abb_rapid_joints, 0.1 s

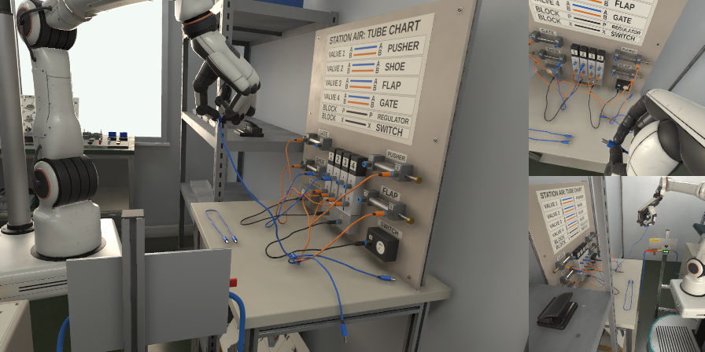R joints 59 -13 97 -4 103 -62, 360 -242 1223, -7 38 -92, 91 -35 -22, 0, tips 25 53 154, 26 78 157, 9 64 89, -14 61 79, -31 60 72. Torso joints 463. Base. Camera 74 -988 1311, 46 85 -24, 88 -46 8
MoveAbsJ [59.0,-12.8,97.2,-3.7,102.7,-61.6], vmax, fine, tool0;
g_MoveTo 0.0;
Set_thumb [24.7,52.8,154.4];
Set_index [26.1,77.7,156.7];
Set_middle [9.4,63.9,89.1];
Set_ring [-14.3,60.9,79.2];
Set_little [-31.5,59.9,71.9];
Set_torso [463.4];
Set_base [0.0,0.0,0.0];

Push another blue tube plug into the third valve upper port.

MoveAbsJ [55.1,-9.1,99.1,-4.6,94.1,-47.7], vmax, fine, tool0;
Set_thumb [26.7,67.8,146.4];
Set_index [29.1,63.7,147.7];
Set_middle [9.4,63.9,89.3];
Set_ring [-14.9,60.7,79.7];
Set_little [-30.9,59.9,72.0];
Set_base [-0.1,0.1,0.0];
